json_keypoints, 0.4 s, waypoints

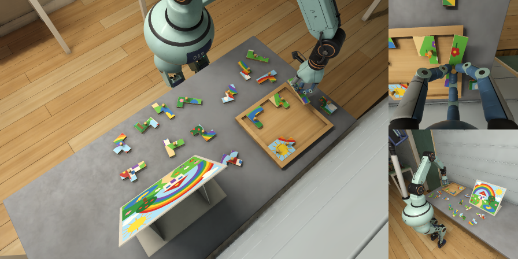R 491 169 84, 0 0 -100, 56 83 0, 7, tips 0 -11 146, 12 7 146, -9 5 147. Base. Camera 679 -517 932, -34 25 -91, 63 78 -2
{"arm": {"points": [490.8, 168.5, 204.1, 483.1, 157.8, 84.1, 498.6, 180.4, 84.2], "thumb": [0.0, -11.4, 146.1], "index": [11.6, 6.6, 146.0], "middle": [-9.0, 5.2, 146.5]}, "base": [0.0, 0.0, 0.000]}

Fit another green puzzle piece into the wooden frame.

{"arm": {"points": [495.2, 161.8, 194.1, 491.6, 153.0, 74.0, 498.6, 171.8, 74.1], "thumb": [0.0, -5.8, 143.6], "index": [5.0, 3.0, 142.4], "middle": [-1.3, 1.8, 142.6]}, "base": [0.0, -0.2, 0.000]}
